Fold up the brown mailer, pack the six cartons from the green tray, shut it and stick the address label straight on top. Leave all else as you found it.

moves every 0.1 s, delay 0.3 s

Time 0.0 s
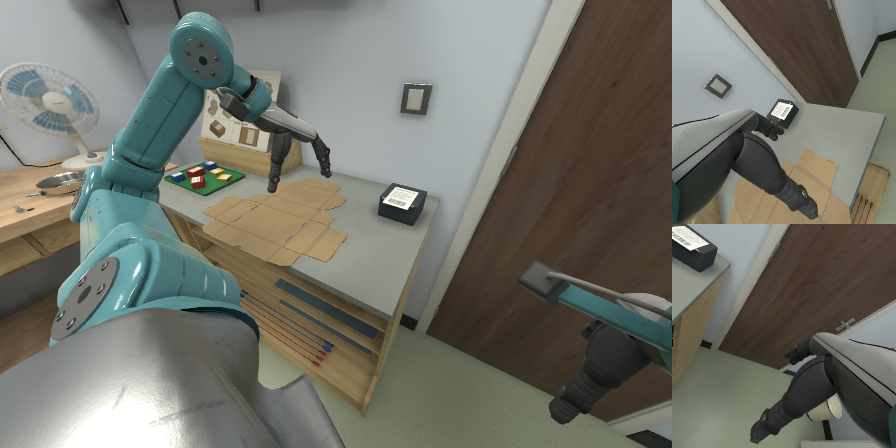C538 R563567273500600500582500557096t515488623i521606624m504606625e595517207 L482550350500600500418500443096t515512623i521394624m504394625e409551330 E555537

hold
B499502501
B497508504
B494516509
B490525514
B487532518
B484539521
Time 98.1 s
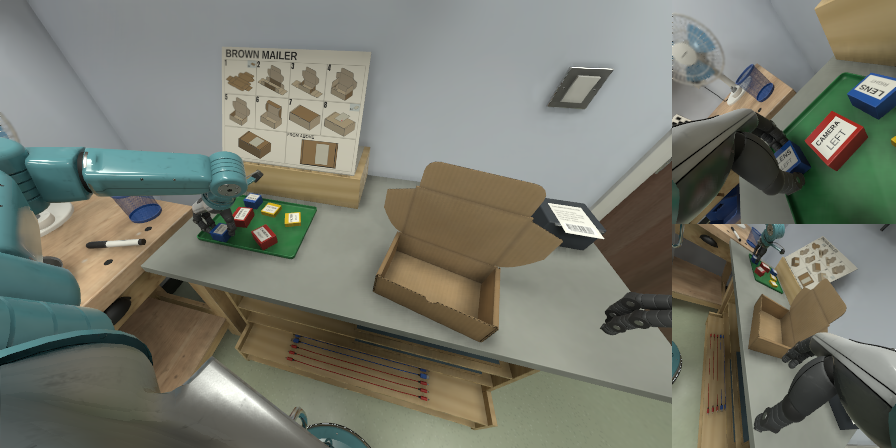C545 R598578268500600501449499586085t515497624i521597625m504597625e624544179 L423609355500600500596500471041t515482624i521426625m504426625e390540309 E529544

Lt500491499i500504499m500501499
Lt501485497i500507498m500503498
Lt501484497i499509498m500505498
Lt501484497i499511498m500507499
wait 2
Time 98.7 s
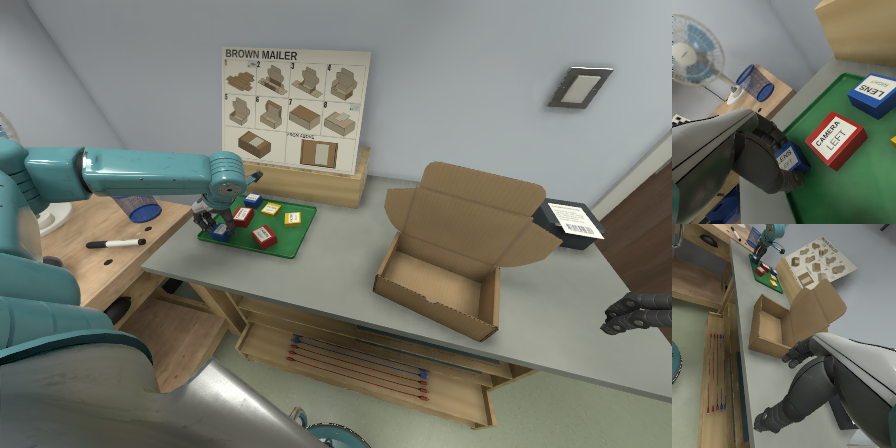C545 R598578268500600501449499586085t515497624i521597625m504597625e624544179 L423609355500600500596500471036t515479624i521429625m504428625e390540309 E529544

Lm500506498
hold
L500490500
L500473500
L507461498500504500500
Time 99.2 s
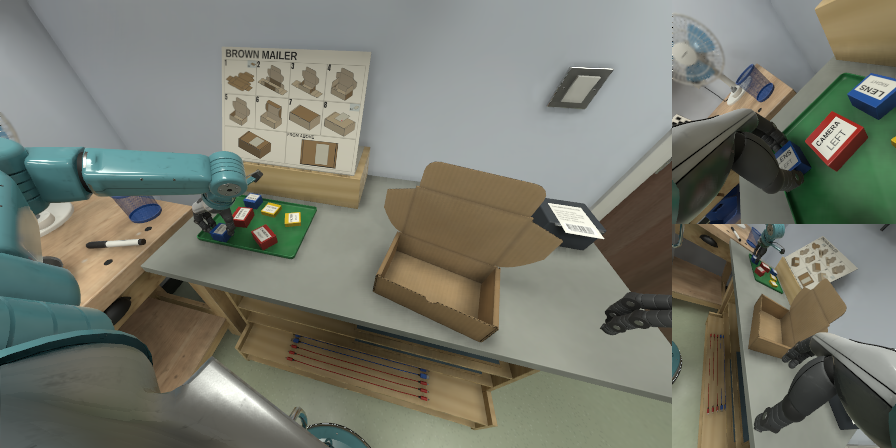C545 R598578268500600501449499586085t515497624i521597625m504597625e624544179 L423609355500600500596500471035t515479624i521429625m504429626e390540309 E529544

L520459495500511500500
L536464492500519500500
L549472490500526500500
L557481488500530500500
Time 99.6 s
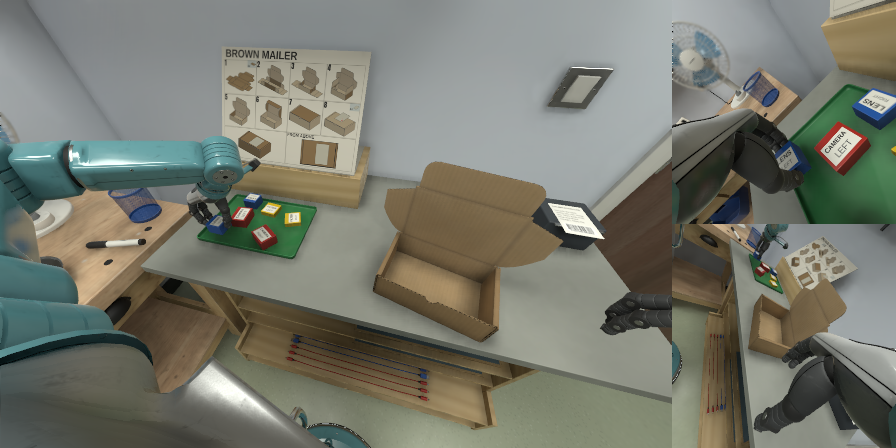C545 R598578268500600501449499586085t515497624i521597625m504597625e624544179 L424600355500600500595500469035t515479624i521429625m504429625e389540307 E529544

L561489487499532500500e525482520
L563495486499533500500e528480521
L563498487500533500500e532483521
L564500488500533499500e535487520
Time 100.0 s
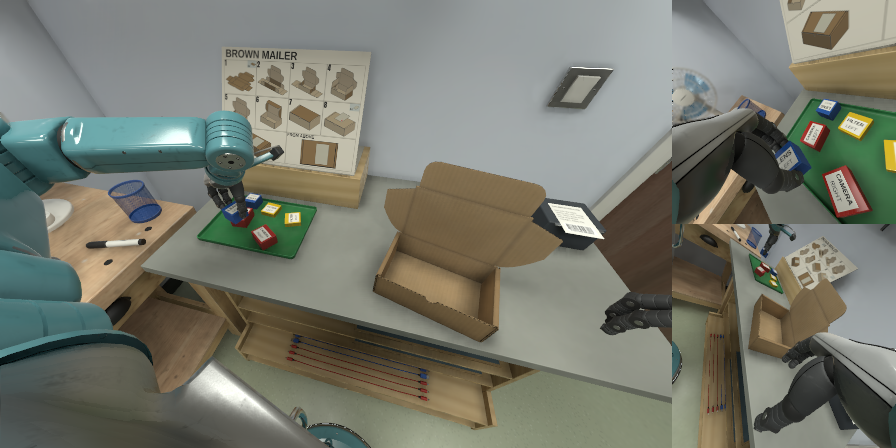C545 R598578268500600501449499586085t515497624i521597625m504597625e624544180 L443588351500600501579501438035t515479624i521429625m504429625e394535312 E529544

L564501488499534499500e536488518
L564500487499534499500e536487515
L563500484499534499500
L563500483500534499500
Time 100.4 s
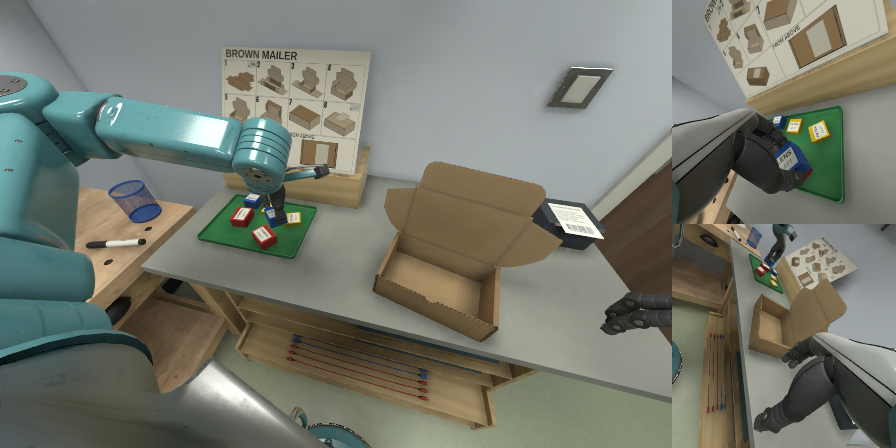C545 R598578268500600501449500586085t515497624i521597625m504597625e624544180 L469586345499600501542501409035t515479624i521429625m504429625e408528321 E529544

L563500484500534499500
L562500482500532499500e537496509
L562500479499530499500e541494506
L561500476499522499500e548494504
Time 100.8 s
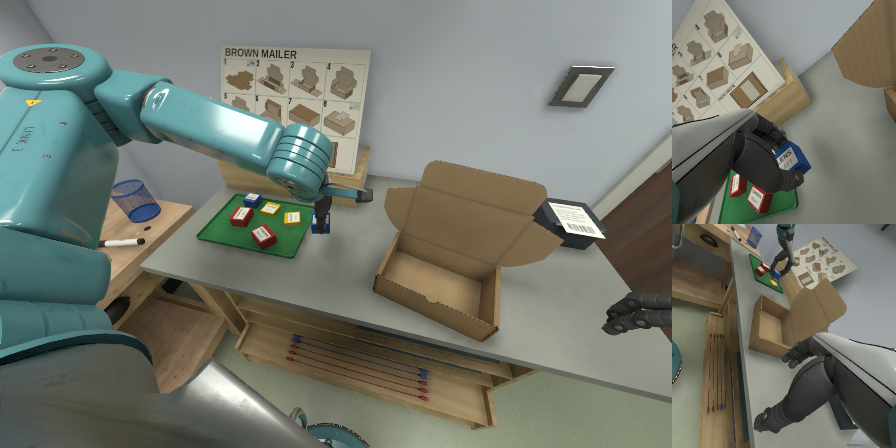C545 R598577268500600501449500586085t515497624i521597625m504597625e624544179 L495586338499600500493500400035t515479624i521429625m504429625e423523327 E529544

L559502472500512499500e556497502
L558503470e563499497
L557506469e564503492
L556506469e562505487
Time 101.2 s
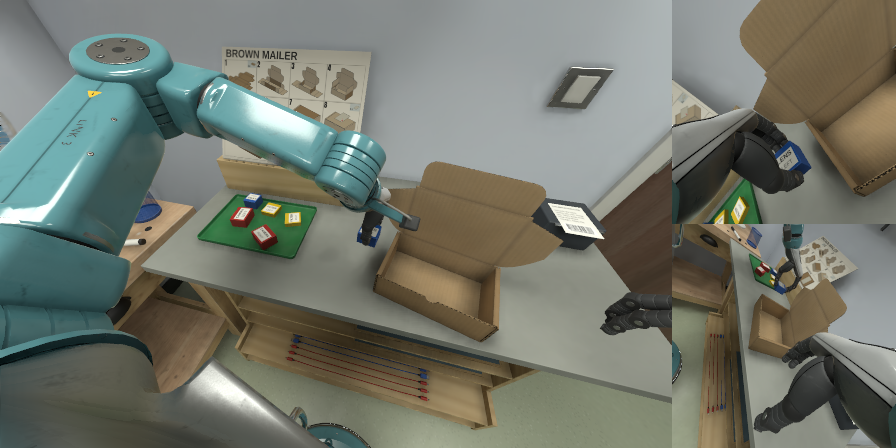C545 R598578268500600501449500586085t515497624i521597625m504597625e624544179 L524586328499600500452499412035t515479624i521429625m504429625e448521330 E529544

L555504470500500499500e560506481
L553504472e554507478
L551506474
L539507481
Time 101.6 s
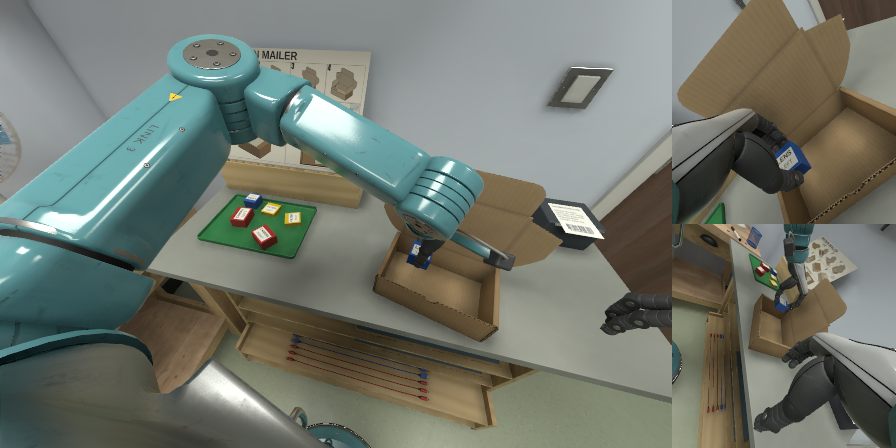C545 R598578268500600501449500586085t515497624i521597625m504597625e624544179 L547588315499600500451500413035t515479624i521429625m504429625e475522324 E529544

L519504492
hold
hold
L500500500
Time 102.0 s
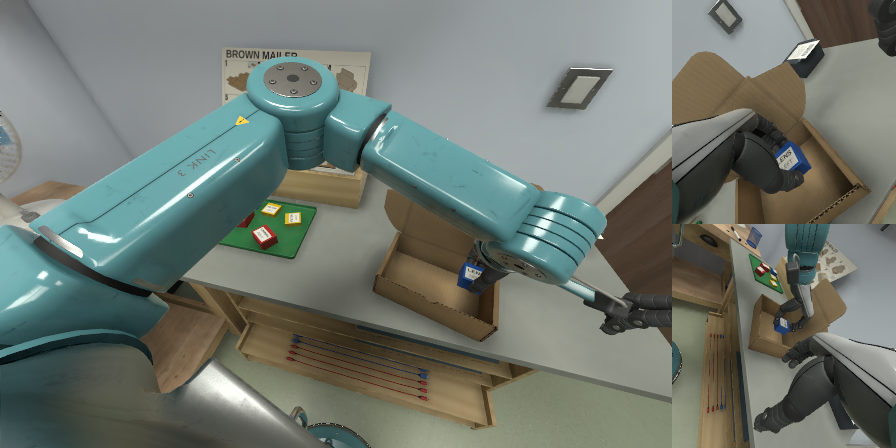C545 R598578268500600501449499586085t515497624i521597625m504597625e624544180 L565591306499600500451500413035t515479624i521429625m504429625e489526317 E529544

L501503500e500507502
L501516501e500522505
L501529502e501537506
L502534501e501542504
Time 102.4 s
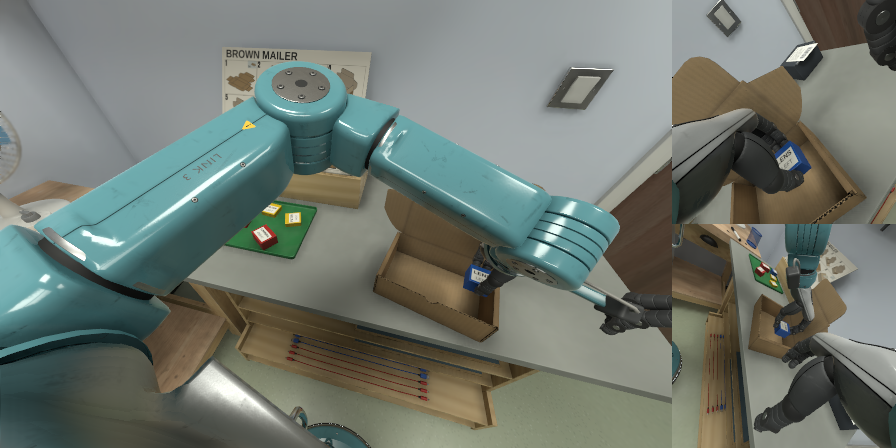C545 R598578268500600501449499586085t515497624i521597625m504597625e624544180 L566591305500600500451500413035t515479624i521429625m504429625e490527317 E529544

L502532500e500541502
L501527500e499536500
L500521500t500488498i500507499m500504499e498529500
L499512500t500496500i500502500m500501500e498516500
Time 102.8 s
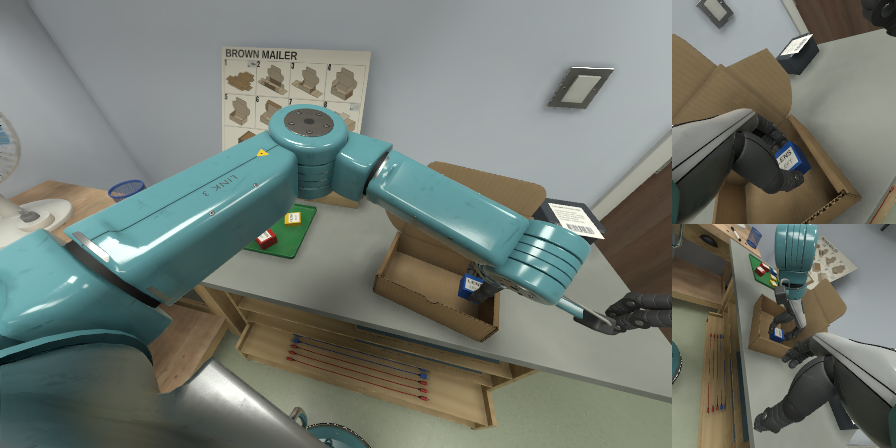C545 R598578268500600501449499586085t515497624i521597625m504597625e624544179 L567602306500600500451500413035t515479624i521429625m504429625e491543318 E529544

L500504500t500501500i500499500m500499500
Lt500501500i500499500m500499500
Lt500501500i500498500m500498500
Lt500502500i500498500m500498500
